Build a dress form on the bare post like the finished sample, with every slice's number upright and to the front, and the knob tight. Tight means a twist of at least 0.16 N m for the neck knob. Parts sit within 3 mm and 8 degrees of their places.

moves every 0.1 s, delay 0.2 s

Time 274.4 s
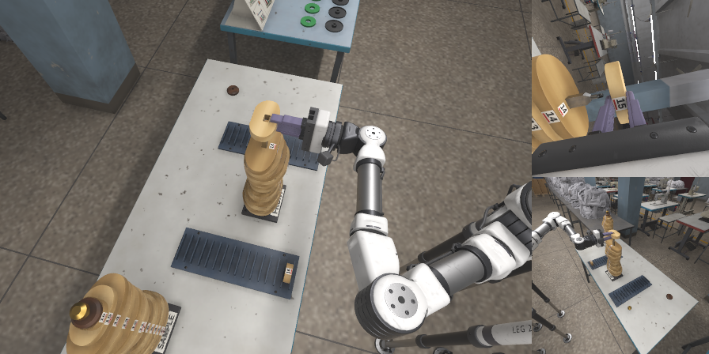C561 R506647371403500524500400499020e557637267

hold
R499504501
R499508502
R499512502
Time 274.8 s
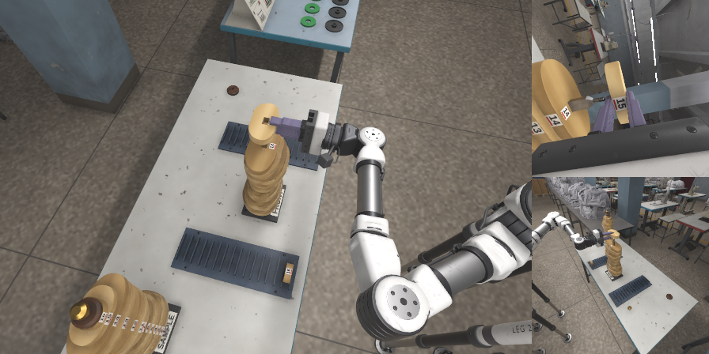C561 R506647370403500522500400499020e557637267

R499513502
R500515501500501500500
R500514500
R500514500
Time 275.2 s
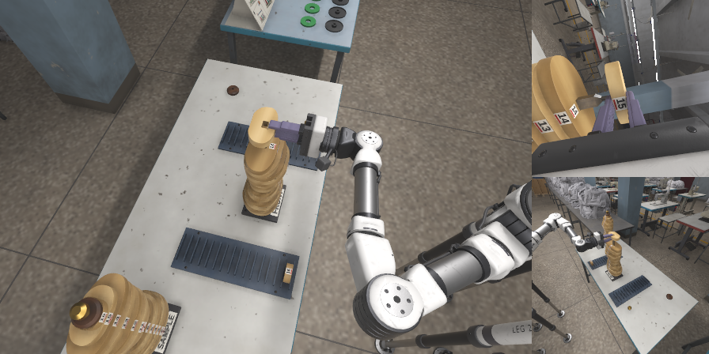C561 R506652370403500522500400500020e557639267

R500513500
R501514500e498505504
R501513500
R500512501
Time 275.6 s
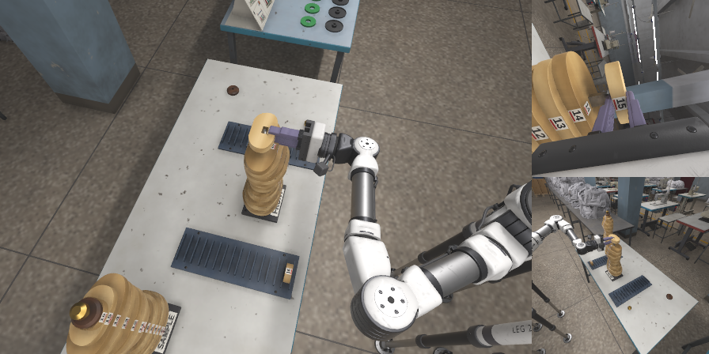C561 R506658370403500523500400499020e556643267

R499511501
hold
hold
R500500500
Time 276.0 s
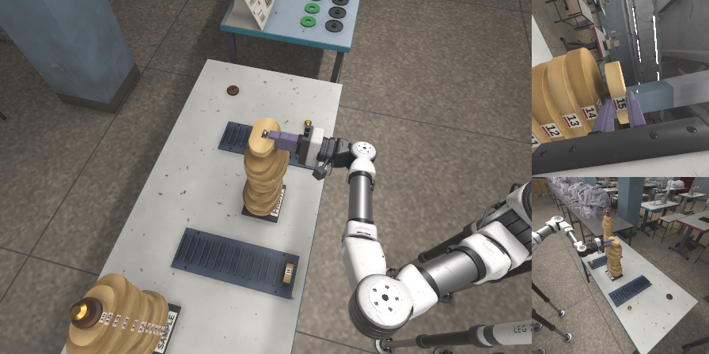C561 R506662370403500523500400500020e555645268

hold
hold
R500500500500500500514
R500500500500500500505
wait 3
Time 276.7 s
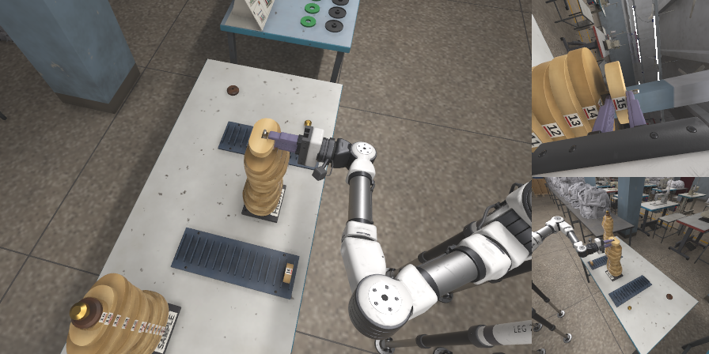C561 R506663370403500523500400500024e555645268

hold
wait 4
R504499500
R507499499
R510499498
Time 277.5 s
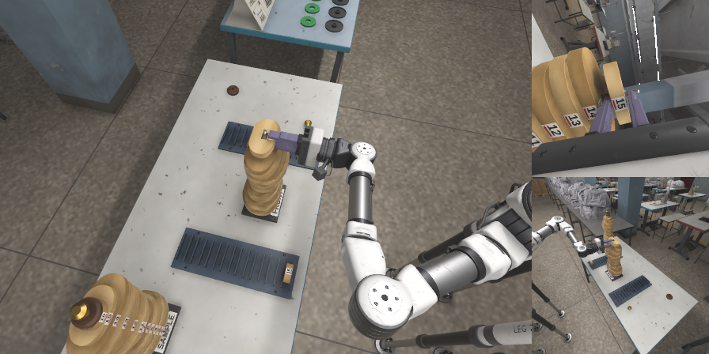C561 R506663370403500523500400500025e555645268

R511499497
R512499496
R512499496500500500510
R512500494500499499500
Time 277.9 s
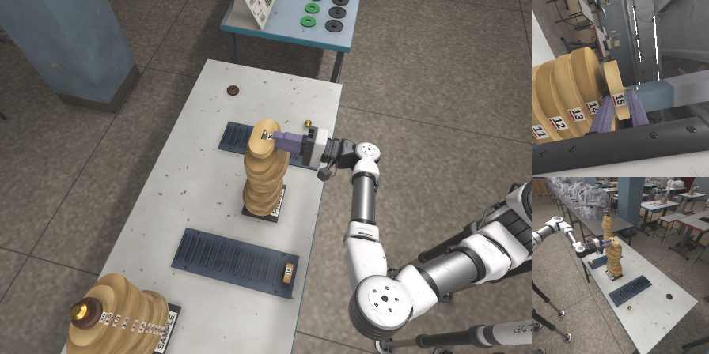C561 R509663370403500523500400500026e556645268

R509502491499499497500
R505505483499498494500e507496488
R502508474499497491500
R501511466498495487500
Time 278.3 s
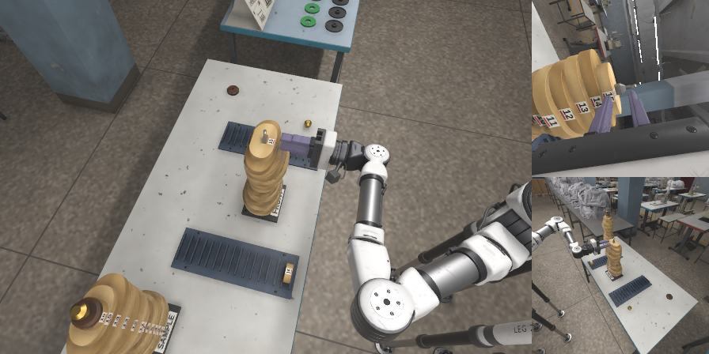C561 R514663368403502522498400500034e556646266

R500515460498494483500
R501515457498494482500e526496464
R502516456498494482500
R503517457497494481500
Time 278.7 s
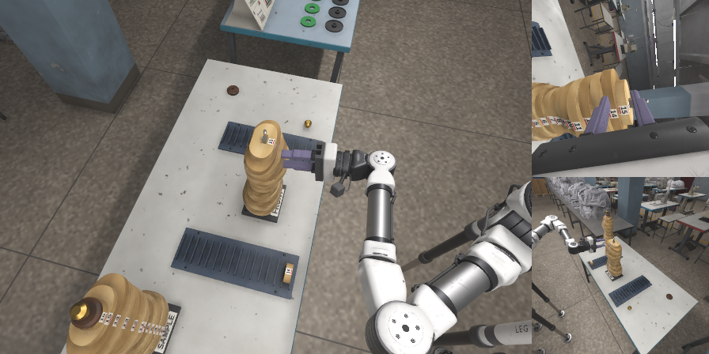C561 R514667355403519516481402501036e563645256

R502517459497494481500
R503520461497495481500
R503523463497496481500e526497476
R503527466497498480500e525496479
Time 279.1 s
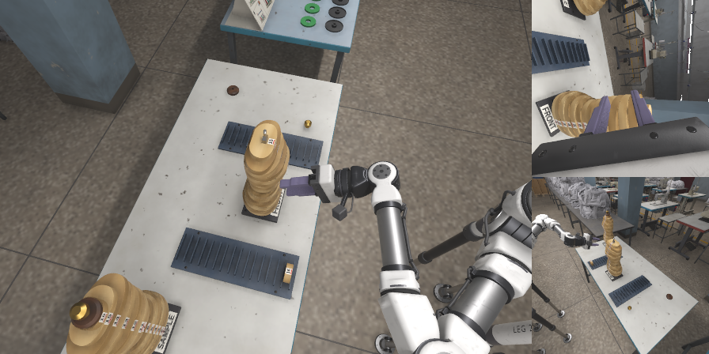C561 R516674338410544508456410502036e574644243

R503530469497499480500
R504533473497500480500
R505535475497501481500
R505537479497503481500
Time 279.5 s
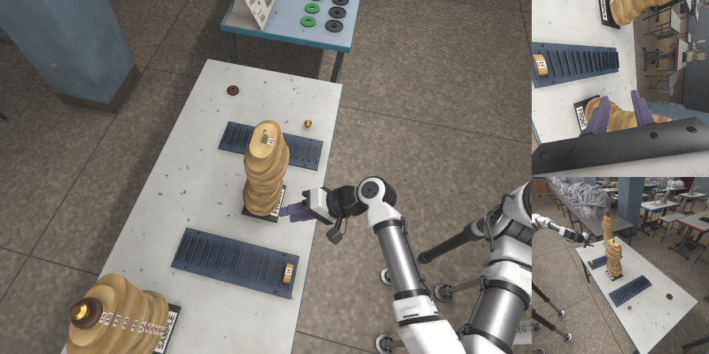C561 R517684324425566503434425503036e585643234

R505538483497504481500
R505539486497504480500e500504499
R505540488497505481500e496505503
R504540488497505481500e495507502
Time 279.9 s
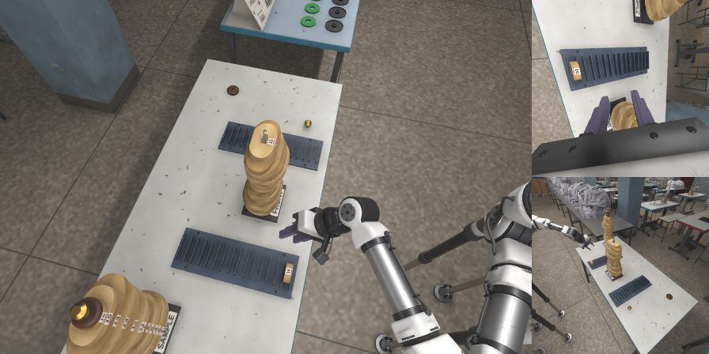C561 R519697316443582502418443507036e589645231

R504540487498505481500e492511503
R504540487498505481500
R505540487497505482500
R505537489497505484500
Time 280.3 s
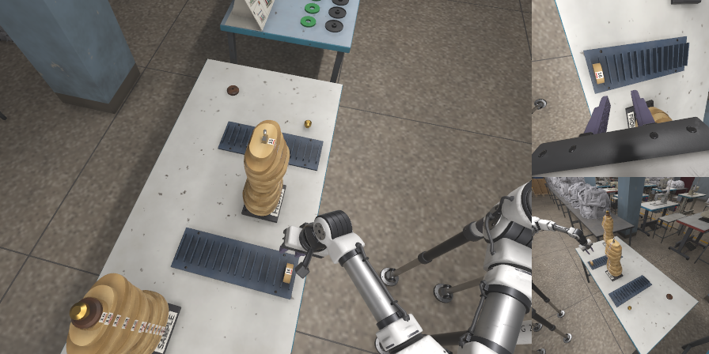C561 R521715310470595503406470515036e587648232

R504533491498504487500
R502530494499502490500
R500527496499501493500e491511508
R498522498499500496500
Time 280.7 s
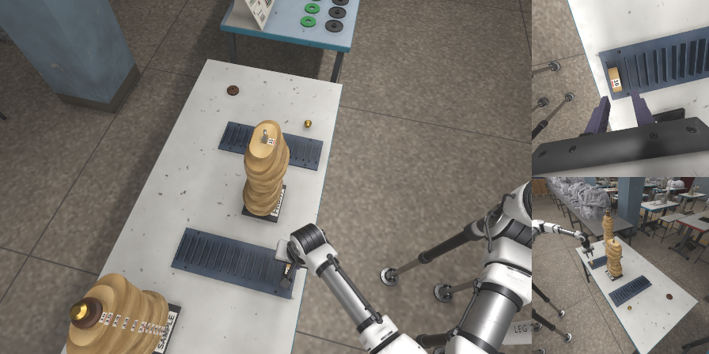C561 R523731306492600501403492522036e583654235

R497515498499500498500
R499508499
hold
hold
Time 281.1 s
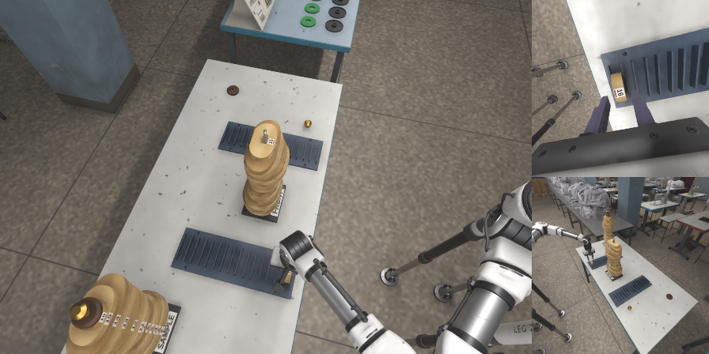C561 R523740304500600500403500523036e580658237

hold
R500504500
R500508500
R501513500
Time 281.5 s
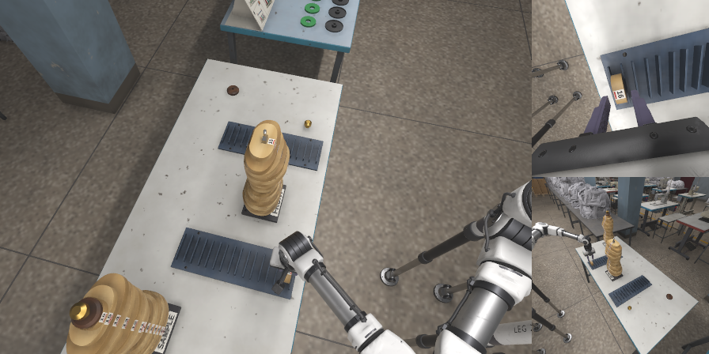C561 R523741304500600500403500523036e580659238

R501514500
R501514501
R500511501
R500507501
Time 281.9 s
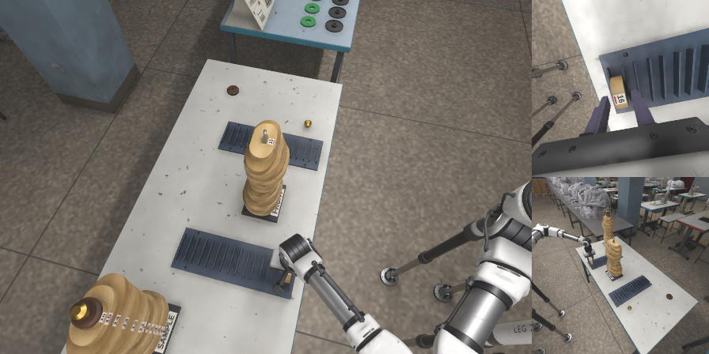C561 R523746304500600500403500523036e580661238

hold
hold
R500500500500500500464
hold
hold
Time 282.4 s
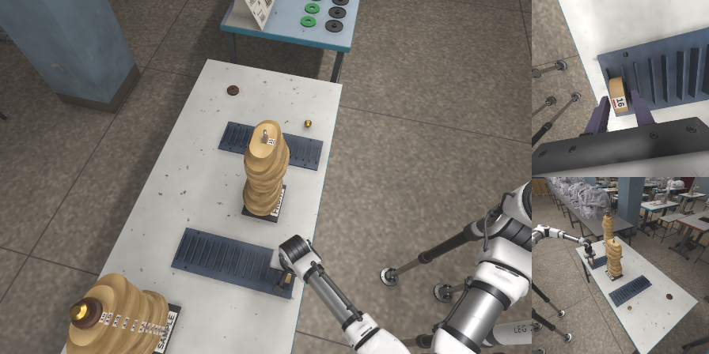C561 R523748305500600500403500523036e580663238

hold
hold
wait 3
R500495500
R500489500
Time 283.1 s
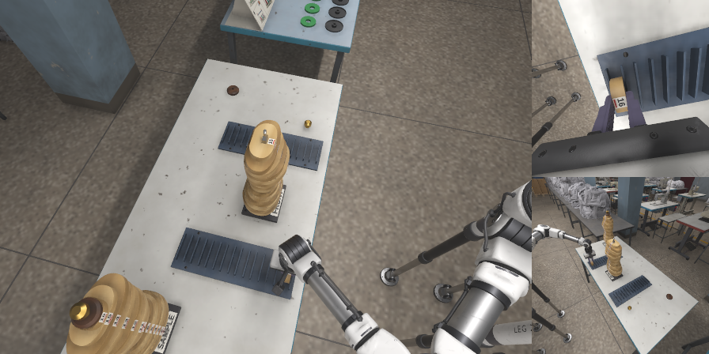C561 R523748305500600500403500523020e580663239

R500480500500500501500e501486497
R499471500500499502500
R496463502501498506500
R493460503502497511500
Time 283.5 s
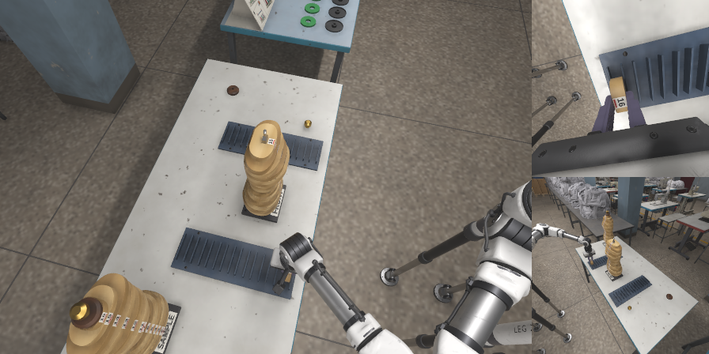C561 R523743305499600500403499523020e580661238

R490459504502497515500
R489458504502496517500e513481489
R488458504502495518500e514481489
R488457504503495518500e514483490
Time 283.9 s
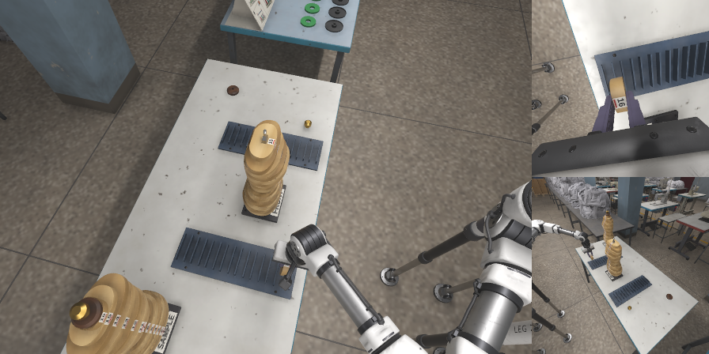C561 R520726306483599501403483519020e584654234

R488457504503495518500
R488457505502496519500
R489459505502496519500
R489458506502496518500
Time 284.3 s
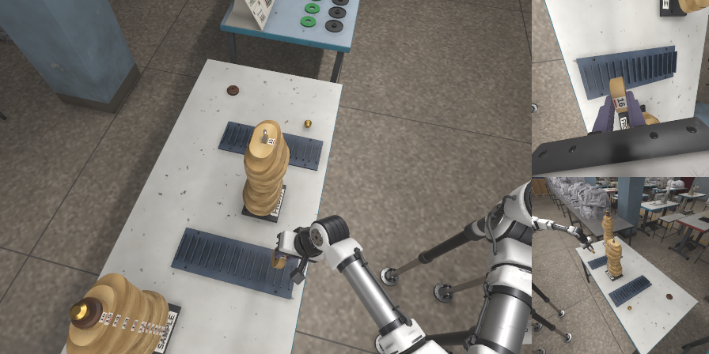C561 R515709307459591502410459511020e589647231

R489458507503496518500e505491498
R490458509503496519500
R490458512503497519500
R490458515502497519500
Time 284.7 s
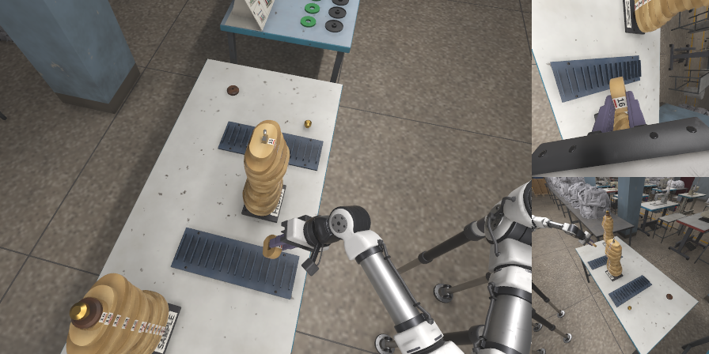C561 R511694309439579502421439506020e592643230

R490459518502498519500
R491459521502499519500e487494509
R491460523502500519500e484493513
R492462526501500519500
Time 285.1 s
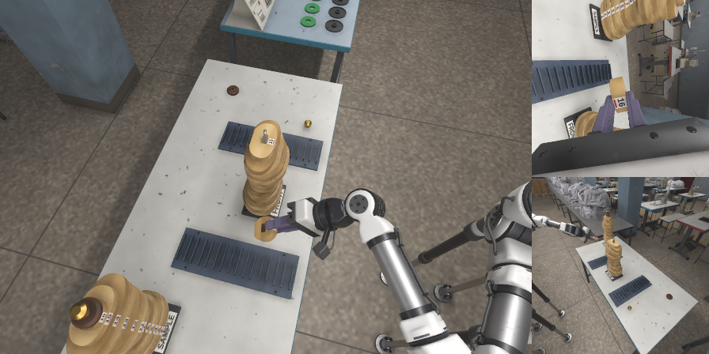C561 R507677315421561501439421501020e590642231

R492465530501501519500
R493466534501501519500
R494466537501502520500
R496466539501502519500e472492527
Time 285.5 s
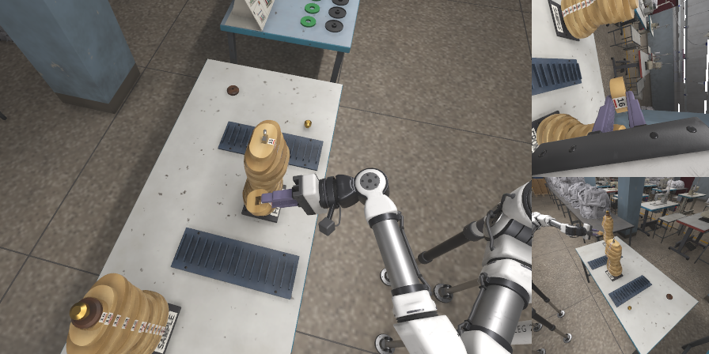C561 R503660327406535502465406500020e582640237

R498471540501503517500
R500478540501504514500
R503488538501505510500
R504495536501506507500
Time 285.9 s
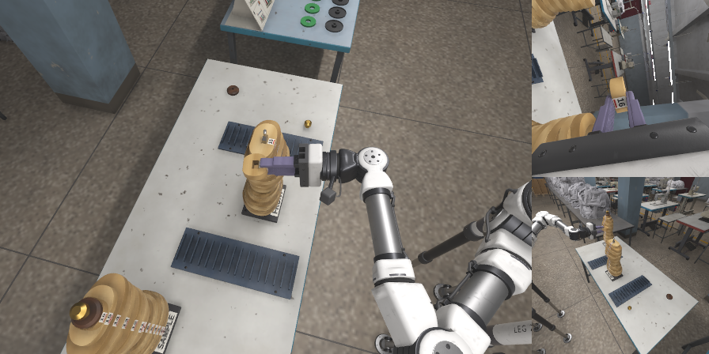C561 R502647343401511506489401500020e570637248

R506502536500507505500e484502524
R507506536500507503500e485502524
R508507535500507502500e486503523
R508506532500506501500e488502520
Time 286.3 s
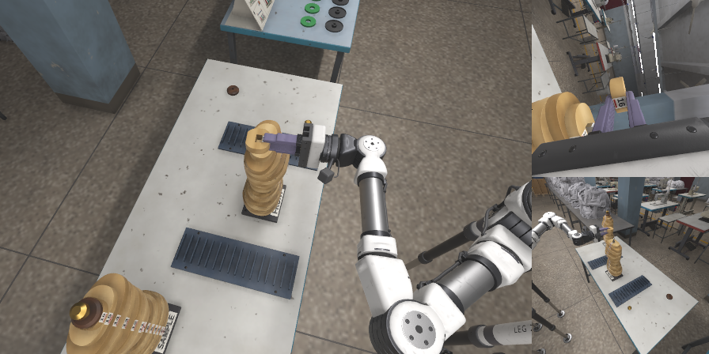C561 R503645357401501514499400499020e562638258

R507504524500505501500
R505503516500504500500
R502501508
hold
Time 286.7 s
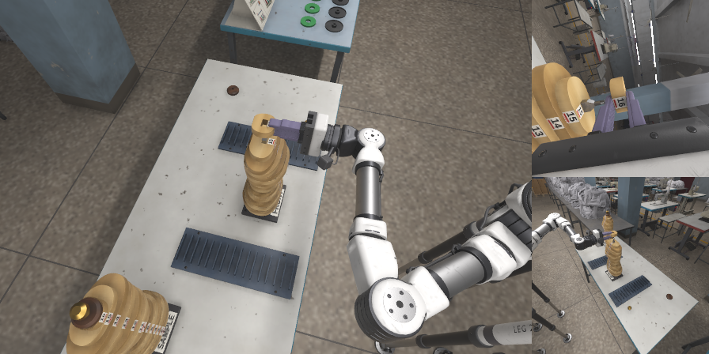C561 R506648369402500521500400499020e557639266

hold
hold
R500503499
R500506499
R499510499
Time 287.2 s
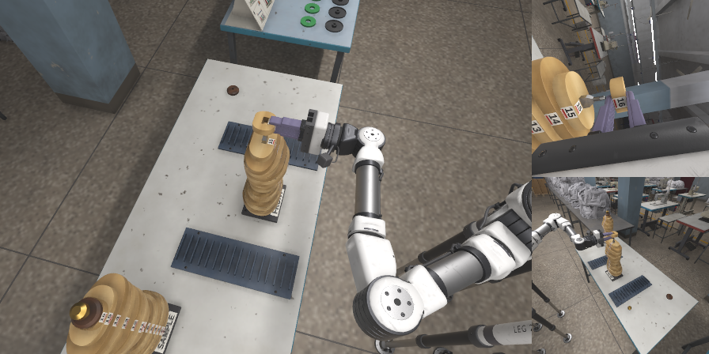C561 R506648370403500523500400499020e557640267

R499512500
R499512500
R500511500
R500512500
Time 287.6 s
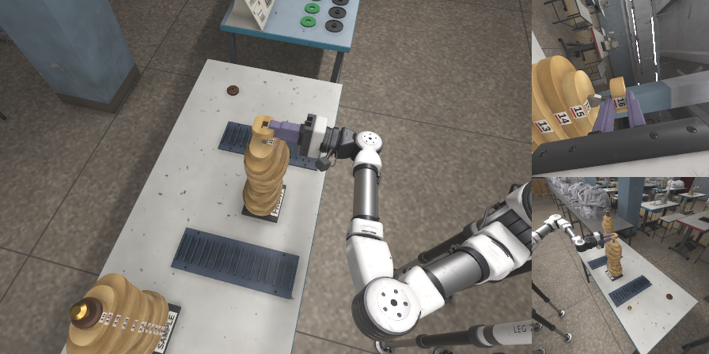C561 R506652370403500523500400499020e556642267

R501512500
R500511500
R500509499
Re500499501
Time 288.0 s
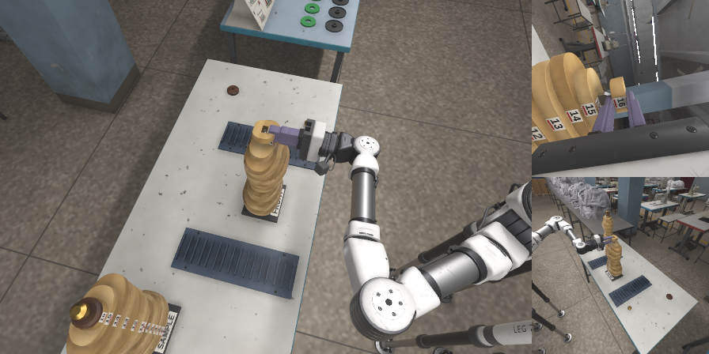C561 R506656370403500523500400499020e556645267

hold
hold
R500501500
hold
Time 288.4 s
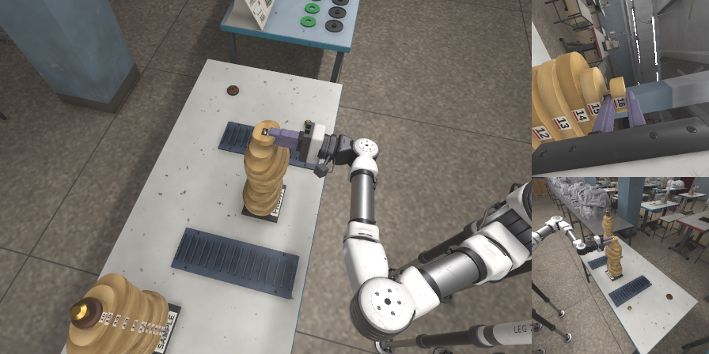C561 R506658370403500523500400499020e556645267

R500500500500500500515
R500500500500500500505
hold
hold
hold
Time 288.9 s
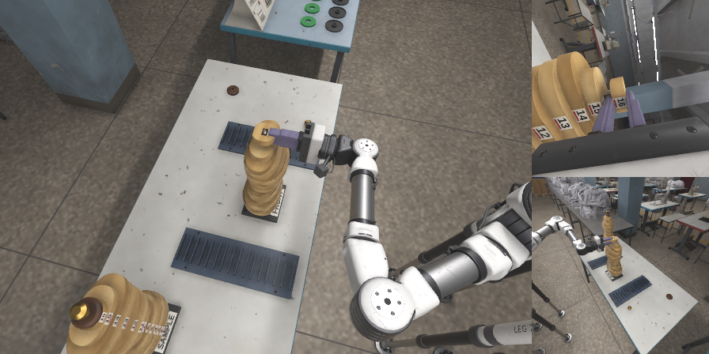C561 R506658370403500523500400499020e556645267

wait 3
R503500500
R506499499
R508499498
R508499498
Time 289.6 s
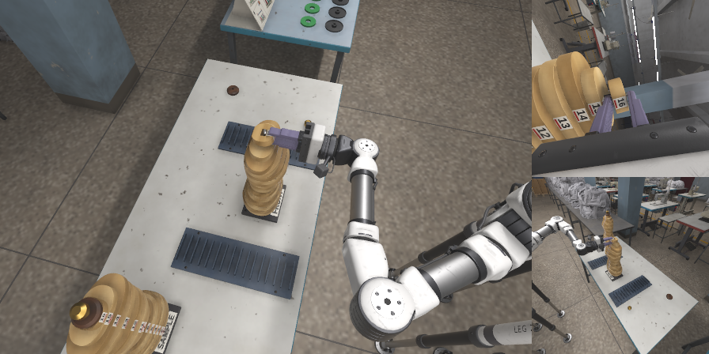C561 R506659370403500523500400499025e556645267

R509500498
R509501498
R509501497
R509500498500500500511
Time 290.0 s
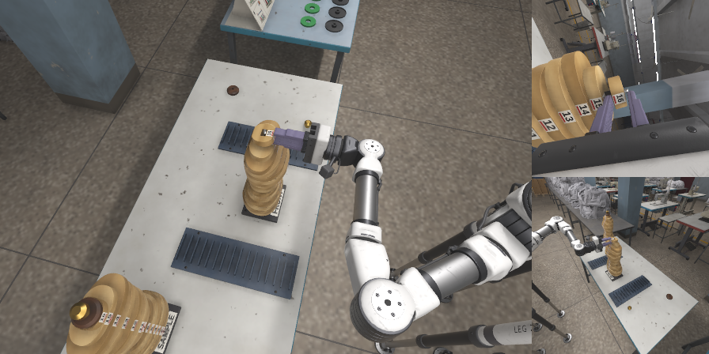C561 R509658369403500523500400499025e556645267

R509501499
R509502502499501499500
R510506508498502496500
R512510515497503493500e495499515
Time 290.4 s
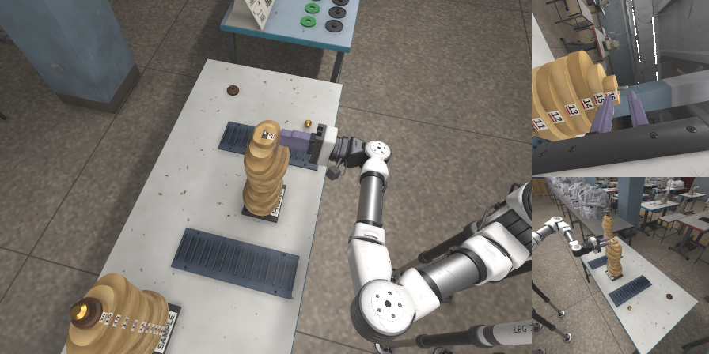C561 R513658369403500523500400499025e556646266

R517516525496504490500e490500521
R521520532495505487500e488503529
R524522537495506485500e487505533
R526525538494506484500
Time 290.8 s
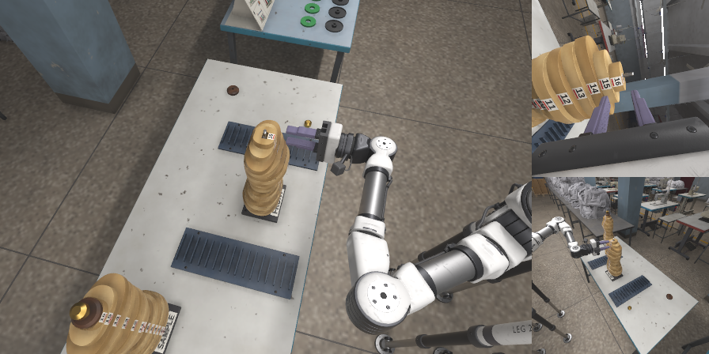C561 R517662373404507526493400502036e554646271

R526522540494507484500
R526522539494507484500
R522518534495506486500
R519515527496505488500e496505526
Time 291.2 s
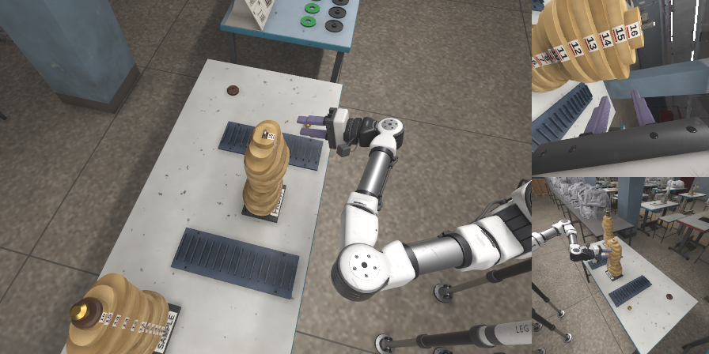C561 R528672390411532533471405512036e549649286

R513510519497503492500
R507507511498502495500
R503502505
R501501502500501499500
